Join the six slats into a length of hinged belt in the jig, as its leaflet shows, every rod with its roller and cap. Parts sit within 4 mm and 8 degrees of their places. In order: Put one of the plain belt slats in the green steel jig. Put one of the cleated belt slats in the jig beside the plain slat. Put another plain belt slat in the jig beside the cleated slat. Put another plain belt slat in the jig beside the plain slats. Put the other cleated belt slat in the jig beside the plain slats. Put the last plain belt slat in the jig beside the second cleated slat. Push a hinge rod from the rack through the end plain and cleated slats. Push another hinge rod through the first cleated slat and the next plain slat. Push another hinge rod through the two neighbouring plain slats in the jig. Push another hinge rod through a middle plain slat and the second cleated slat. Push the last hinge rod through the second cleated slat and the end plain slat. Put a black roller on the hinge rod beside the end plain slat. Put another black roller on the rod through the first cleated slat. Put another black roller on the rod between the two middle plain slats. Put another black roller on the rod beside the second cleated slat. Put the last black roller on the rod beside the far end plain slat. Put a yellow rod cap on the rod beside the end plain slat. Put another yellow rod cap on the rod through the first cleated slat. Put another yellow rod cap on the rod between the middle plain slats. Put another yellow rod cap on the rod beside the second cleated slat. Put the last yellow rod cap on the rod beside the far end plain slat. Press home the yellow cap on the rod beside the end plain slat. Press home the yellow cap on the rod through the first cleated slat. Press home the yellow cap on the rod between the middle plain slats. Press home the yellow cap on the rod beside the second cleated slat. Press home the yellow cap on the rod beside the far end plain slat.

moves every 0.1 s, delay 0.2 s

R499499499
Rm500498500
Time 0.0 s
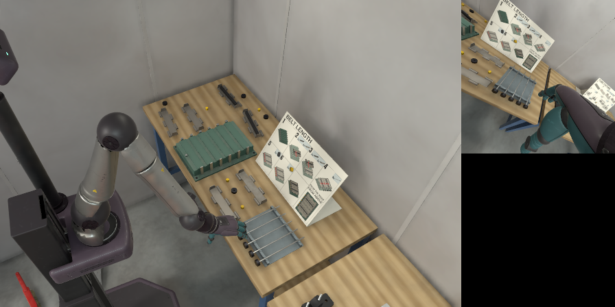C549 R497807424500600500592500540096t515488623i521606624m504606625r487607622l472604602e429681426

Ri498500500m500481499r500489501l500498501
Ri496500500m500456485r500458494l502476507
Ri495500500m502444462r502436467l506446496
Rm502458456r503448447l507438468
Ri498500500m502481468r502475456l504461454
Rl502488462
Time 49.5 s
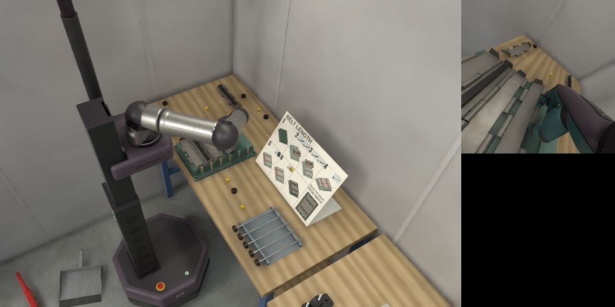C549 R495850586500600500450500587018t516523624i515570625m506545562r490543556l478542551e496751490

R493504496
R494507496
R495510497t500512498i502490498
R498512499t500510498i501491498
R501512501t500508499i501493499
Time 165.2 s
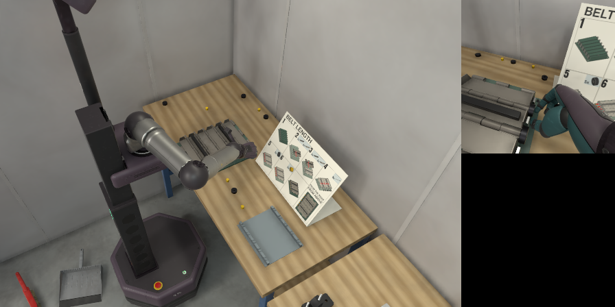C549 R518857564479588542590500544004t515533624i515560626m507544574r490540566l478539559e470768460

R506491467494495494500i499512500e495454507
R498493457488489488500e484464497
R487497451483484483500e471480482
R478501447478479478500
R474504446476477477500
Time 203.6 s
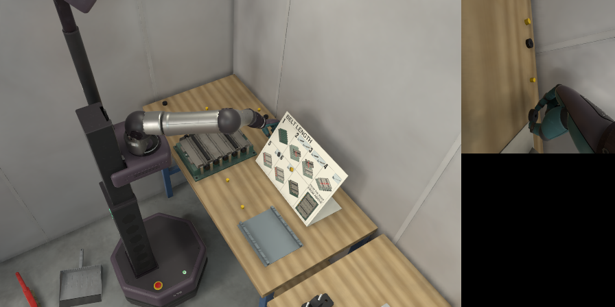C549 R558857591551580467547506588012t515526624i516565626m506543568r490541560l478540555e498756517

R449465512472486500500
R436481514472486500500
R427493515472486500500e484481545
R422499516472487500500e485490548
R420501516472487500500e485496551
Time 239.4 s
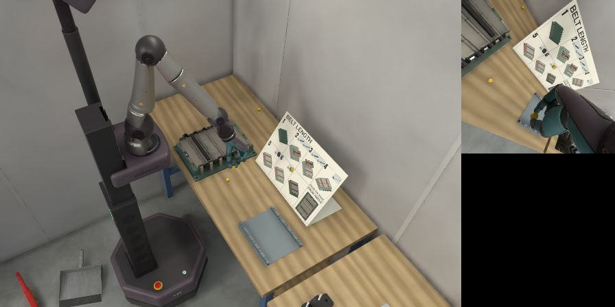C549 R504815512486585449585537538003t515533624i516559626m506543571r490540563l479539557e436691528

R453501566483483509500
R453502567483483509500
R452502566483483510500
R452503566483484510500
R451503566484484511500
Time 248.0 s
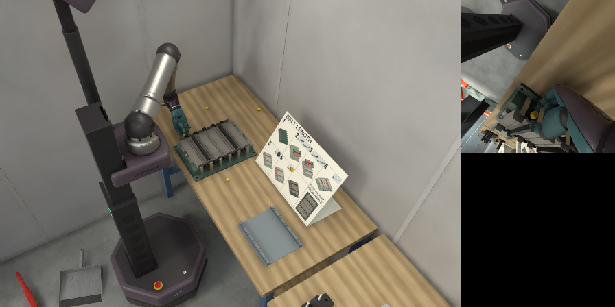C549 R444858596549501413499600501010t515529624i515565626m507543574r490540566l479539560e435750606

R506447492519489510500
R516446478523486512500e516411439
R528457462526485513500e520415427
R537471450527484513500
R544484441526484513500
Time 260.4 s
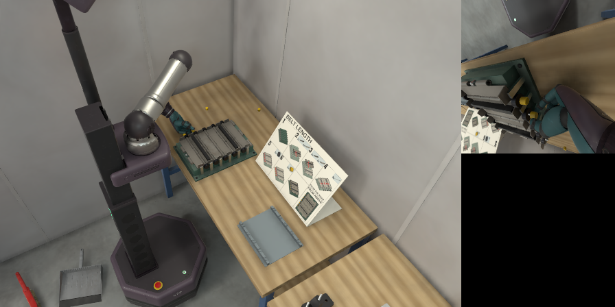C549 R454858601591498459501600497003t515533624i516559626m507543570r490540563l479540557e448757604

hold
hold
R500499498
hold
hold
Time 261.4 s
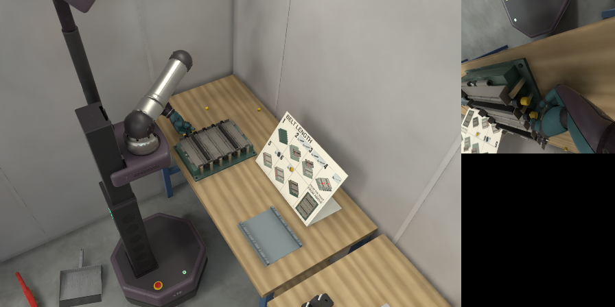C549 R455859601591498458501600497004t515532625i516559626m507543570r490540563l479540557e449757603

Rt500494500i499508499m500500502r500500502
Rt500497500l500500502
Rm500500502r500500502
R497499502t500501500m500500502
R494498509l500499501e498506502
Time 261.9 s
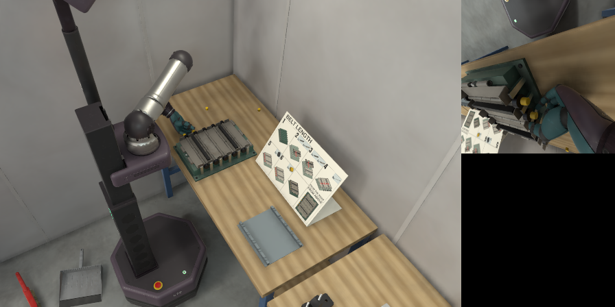C549 R455859601590498457501600497015t515525625i515568625m507543572r490540565l478540558e449757603

R492497519503500502500i500499500
R493496529508502506500
R498495535515503512500
R506494539522504517500
R512493539528505521500e538469469
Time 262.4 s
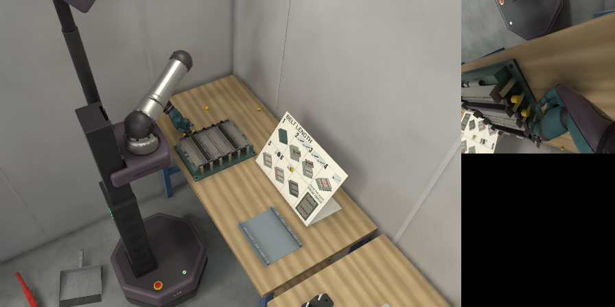C549 R453858608590503456497600501014t515526625i515568625m507543574r490540566l478539559e449757603

R516493539530506523500
R517493538531506524500
R517494538531506525500
R517494538532506525500e544486453
R518494537532506525500e543493452
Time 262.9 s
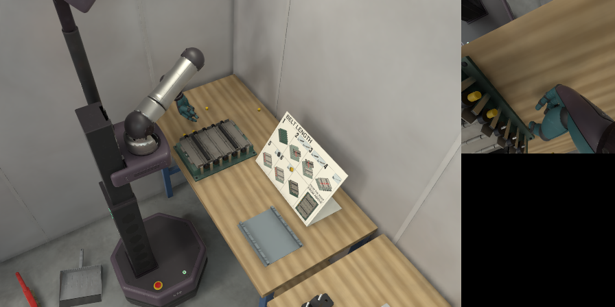C549 R457858624579546459470587540014t515526625i515568625m507543574r490540566l478539559e462745592

R519494537532506524500e542502452
R518495536531505524500e539508454
R517497534530505523500e537517457
R517497532529505522500
R515498528526505520500
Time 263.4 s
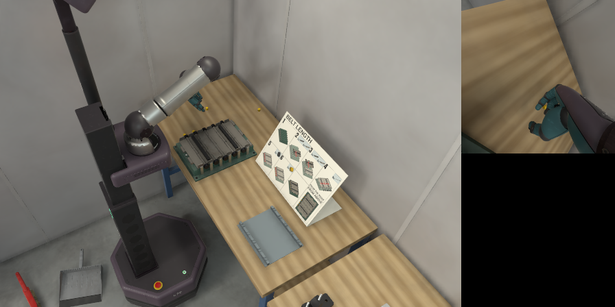C549 R464857641554583483451547574014t515526625i515568625m507543574r490540566l478539559e479743572

R513498524523504518500
R510499519518503514500
R507499513513502510500
R504499508508502506500
R502499503
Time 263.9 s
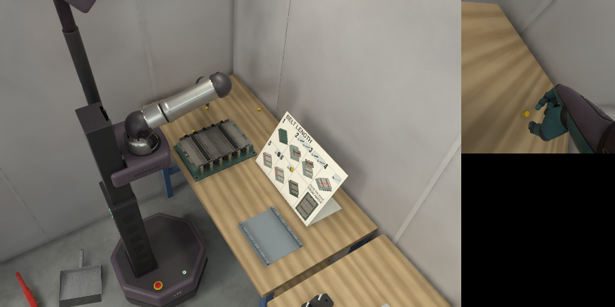C549 R469857653530595510449507586014t515526625i515568625m507543574r490540566l478539559e490751559

R500499500502500501500
hold
hold
hold
hold
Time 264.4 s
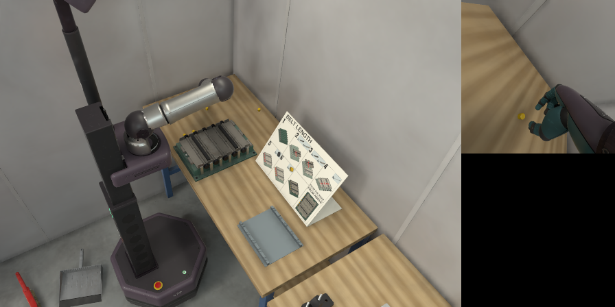C549 R470857655527595515450500587014t515526625i515568625m507543574r490540566l478539559e492754557

hold
R499505499
R499510499
R500518498
R500521498
R500521498
R499519499t500506500i500495500
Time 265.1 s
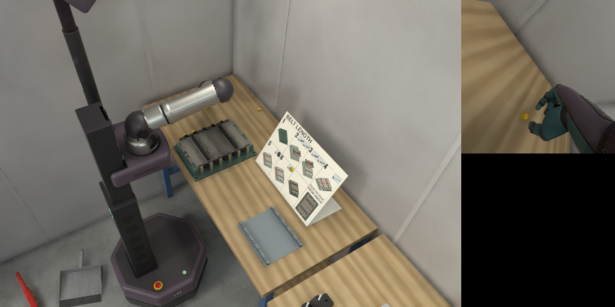C549 R470861655527595515450500587014t515526625i515568625m507543574r490540566l478539559e492757557

R499514499i501491500
R499510499i500495500
Rt500505500i500495500
Rt500503499i500498499
R500500498t500503499i500497499m500500498r500500498l501501498
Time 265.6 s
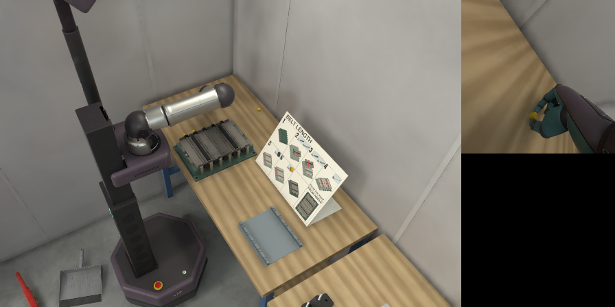C549 R469868655527595515450500587005t515531625i516561625m507543574r490540566l478539559e494764558

Rt500504499i500496499
Rm500500497r500500498l501501498
Rr500501498
R499495499m500500498l500500499
R500488499
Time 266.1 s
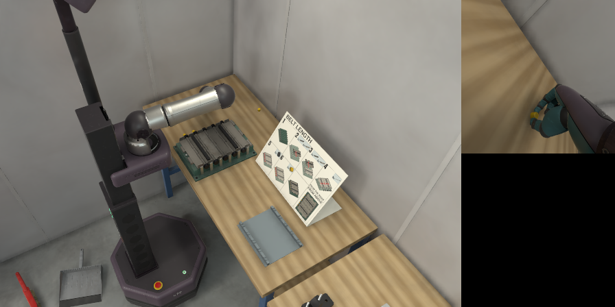C549 R470868655527595515450500587003t515533624i516560625m507543572r490540564l479540557e494765558

R499482496497500498500e495478503
R498478490491500495500e490466508
R496482482483500490500
R494487475476500486500
R493494469471500483500
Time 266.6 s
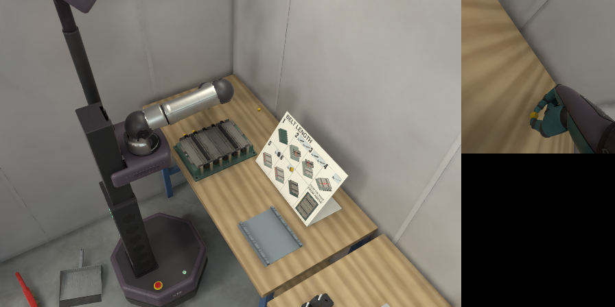C549 R470863653530595510450506586003t515533624i516560625m507543570r491541562l479540557e492759558

R492496467468500482500
R492498465467500481500e470486538
R492498466467500481500e469494540
R492499465467500481500e468502541
R493499466467500480500e467507541
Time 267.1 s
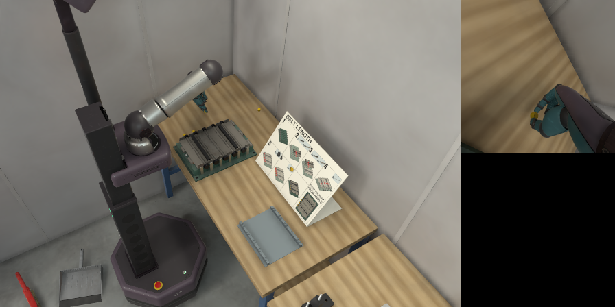C549 R468860640551581473457552574003t515533624i516560625m507543570r491541562l479540557e482746571

R493500465467500480500
R493501465467500480500
R493501465468500481500
R494501466469500482500
R495501468472500484500e472529529
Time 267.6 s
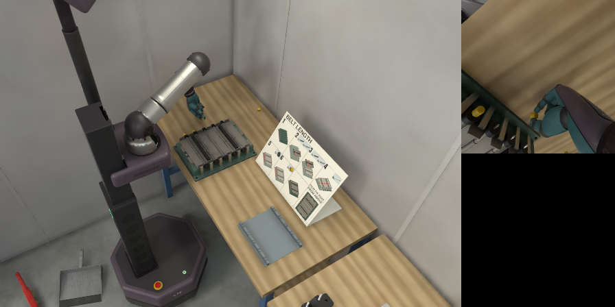C549 R466859625569544442477589540003t515533624i516560625m507543570r491541562l479540557e469748588

R496502472476500486500e478530523
R497501477481500489500
R498501483486500491500
R498500489491500494500
hold
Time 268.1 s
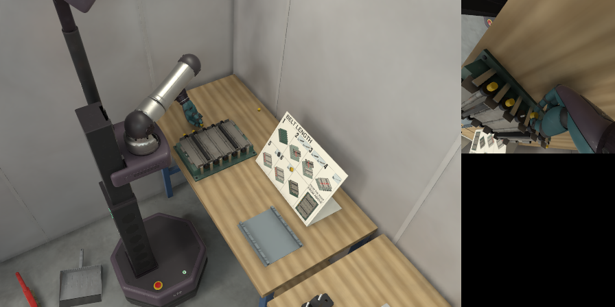C549 R464858613574506433496600506003t515533624i516560625m507543570r491541562l479540557e458758599

R499500497
hold
hold
Rt501503499
hold
hold
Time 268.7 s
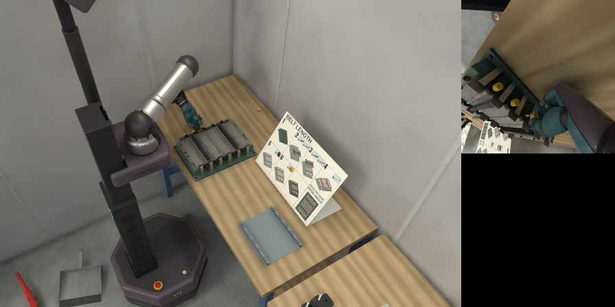C549 R464858611574500433500600500003t515533624i516560625m507543570r491541562l479540557e455761601

R500499496
R501500494501499501500
R502500492
R503500491
R502500493501500500500
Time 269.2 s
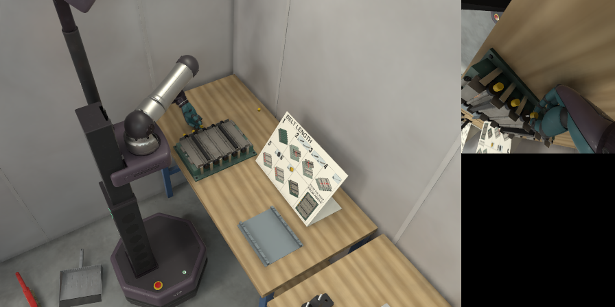C549 R464858610574500433500600500003t515533624i516560625m507543570r491541562l479540557e456761601

R502500494
R501499496
R501498497
hold
R500499498
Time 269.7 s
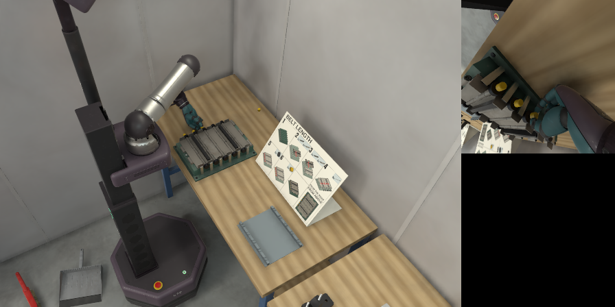C549 R465859608575501433500600501003t515533624i516560625m507543570r491541562l479540557e457760600

hold
R500500498
R500500497
R501500497
R501499497
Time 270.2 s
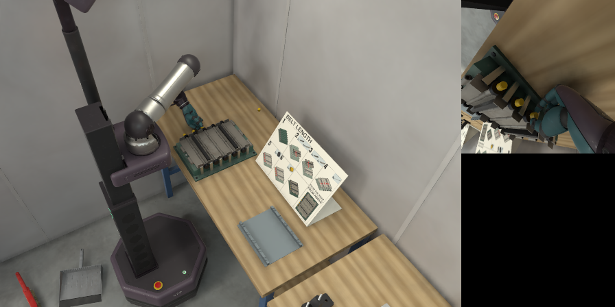C549 R465858608575501433500600501003t515533624i516560625m507543570r491541562l479540557e457759600

R501499497
hold
hold
hold
hold
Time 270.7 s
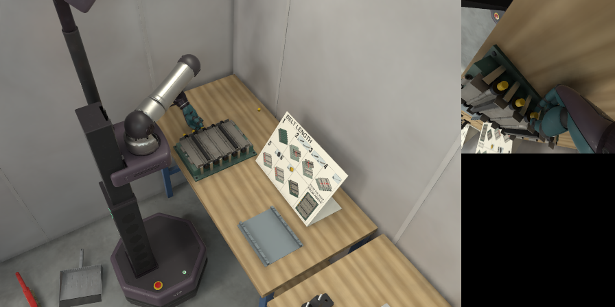C549 R465858607575501433500600501003t515533624i516559625m507543570r491541562l479540557e457759599

hold
hold
R500499499500501500500t501502500i500499500
R500499499500502500500t500501500
Rt500498500i500502500
Rt500496500i500504500
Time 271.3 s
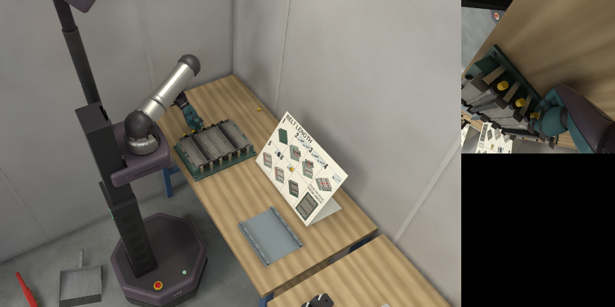C549 R465858607574501433500600501003t515533624i516560625m507543570r491541562l479540557e457759599

Rt500493500i500508500m500500501r500500501
Rm500500502r500500502l500500502
hold
Rt500499500m499500502r499500502
R497499502m499500502
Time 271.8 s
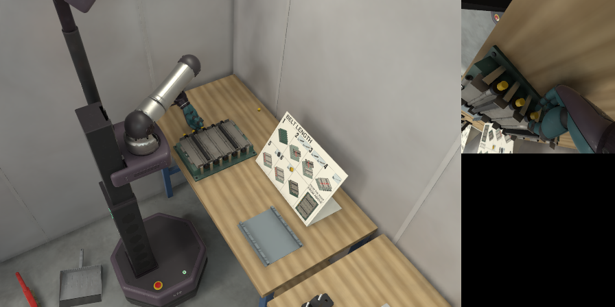C549 R466858607573501432500600501013t515527625i516567626m507543571r491541563l479540557e458759599

R494499509r500499501l500499501
R495493517503501501500r500499501
R501483525509502502500m500500501e503489496
R515470528516504504500
R531459528524506506500
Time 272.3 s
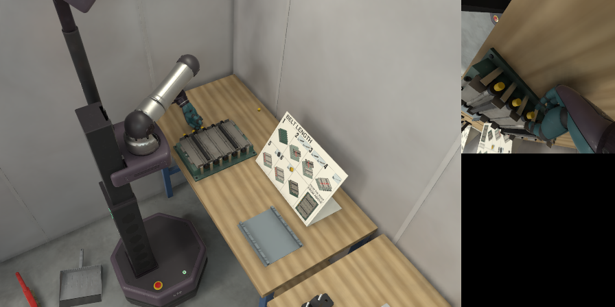C549 R464858611573502432499600502015t515526625i516568626m506543574r490540566l478539559e456760600

R545456526529508508500
R554459526532509509500e536453450
R559469527533509509500e536467450
R564480529533508508500e535482454
R566489530532508508500e534494457
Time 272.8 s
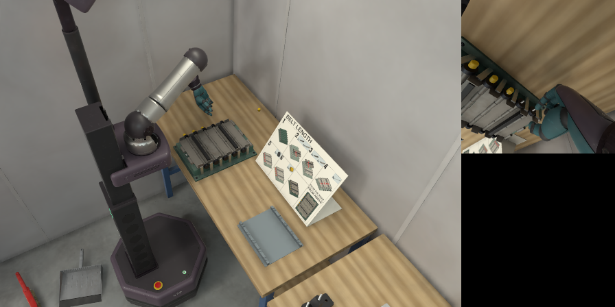C549 R479843623564534432492592538015t515526625i516568626m506543574r490540566l478539559e466743587

R568493531532508508500e533503460
R569495531533509509500e532510462
R569497530533509509500e532518463
R568502528533508508500e531525465
R564509527533508508500e530534468
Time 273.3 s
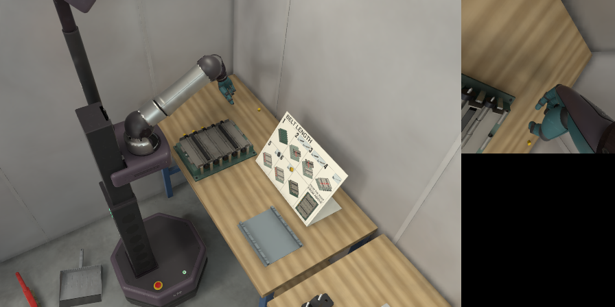C549 R506840636550569449490564576015t515526625i516568626m506543574r490540566l478539559e480739569

R559518524532508508500e528543472
R552527521530508508500e525551476
R544532517527507507500e521555478
R536532513524506505500
R527527510519505504500
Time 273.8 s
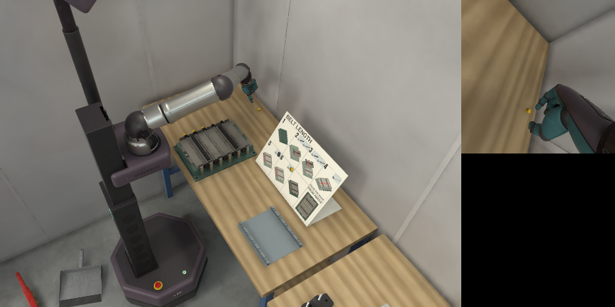C549 R531847649536591480495523597015t515526625i516568626m506543574r490540566l478539559e492753556

R518521506513503503500
R510514504508502502500
R505508501
hold
R499501499501500500500
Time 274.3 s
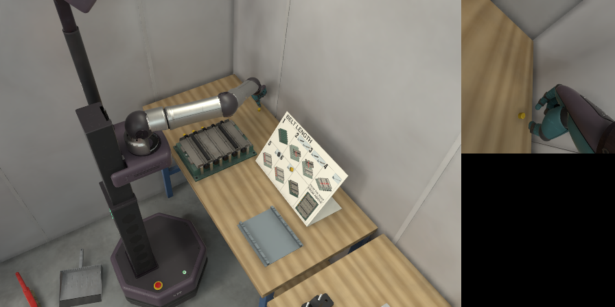C549 R541857653531595499500501600015t515526625i516568626m506543574r490540566l478539559e496770551

R499500499
hold
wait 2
R499504499
R499509499
R499517499
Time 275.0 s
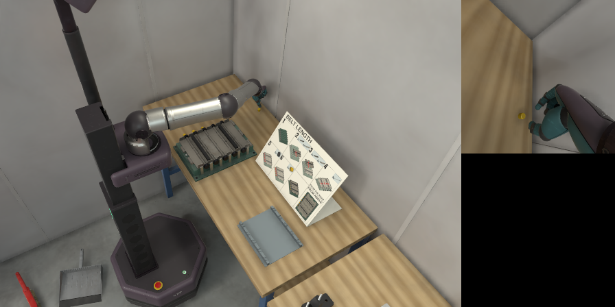C549 R541857653531595500500500600015t515526625i516568626m506543574r490540566l478539559e497771551

R499521499
R499522498
R499519498t500506500i500494500
R500514499
R499510499i500494500
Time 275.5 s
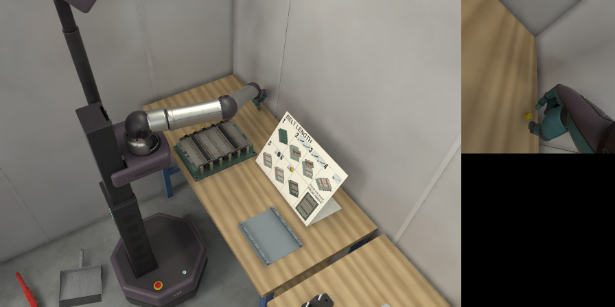C549 R541864653531595500500500600015t515526625i516568626m506543574r490540566l478539559e496776552

Rt500505500i500494500
R499502499t500502499i500497499
Rt500504499i500495499m500500498r500501499l501500499
Rt500504499i500495499m500500497r500501498l501501498
Ri500496499r500500497
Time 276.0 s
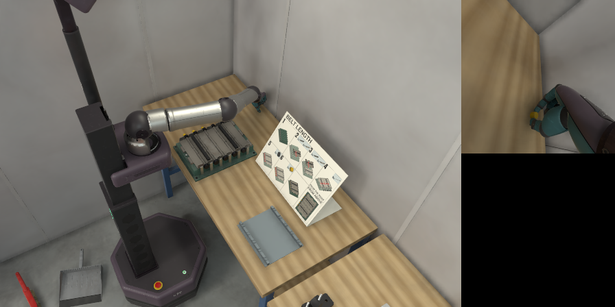C549 R541868653531595500500500600004t515533625i516561626m506543574r490540566l478539559e496779553

Rm500500498r500500498l500501498
R499496499m500500498r500500498
R499489499l500500499
R496477498498499499500
R491465495493498497500e500468503
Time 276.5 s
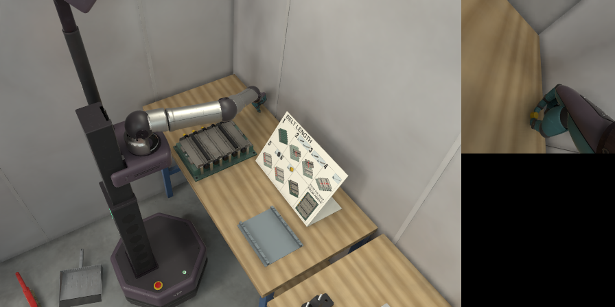C549 R541868653531595500500500600003t515533624i516559625m506544571r490540563l479540557e496779553

R482455492485496495500
R473449488477494494500
R464450484471492492500
R457456480467492492500
R451467477466491491500e474456529
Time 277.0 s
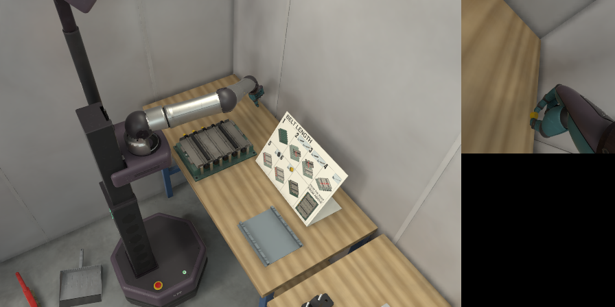C549 R536855651535593488497514599003t515533624i516559625m506544570r490540562l479540556e495764555

R446478474466491491500e473466531
R442489471466491491500e472474532
R439496468466491491500e471481535
R437501467466492491500e470489537
R436504466466492491500e469496539
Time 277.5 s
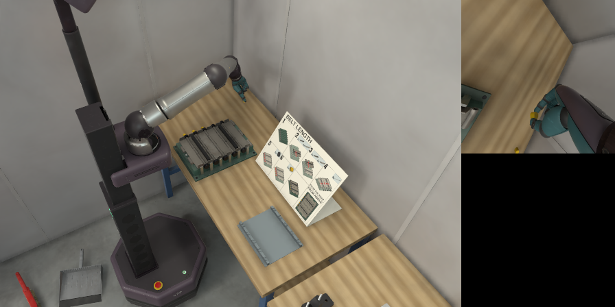C549 R517841641549574454489557581003t515533624i516559625m506544570r490540562l479540556e484745566

R438509467466492491500e468505542
R441516468466491491500e468516544
R447525471467491491500e468529546
R454533474469492492500e469541545
R462537478473493493500
